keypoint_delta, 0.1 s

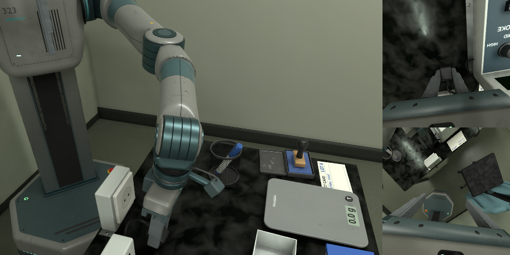R -347 215 607, 0 100 0, -87 0 -49, 128. L -66 554 456, -18 98 6, -30 0 -95, 35. Camera 584, 0 53 85, 100 -1 0

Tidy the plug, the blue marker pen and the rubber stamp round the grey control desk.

R500500500500500500500500500 L499502500503500506499500495
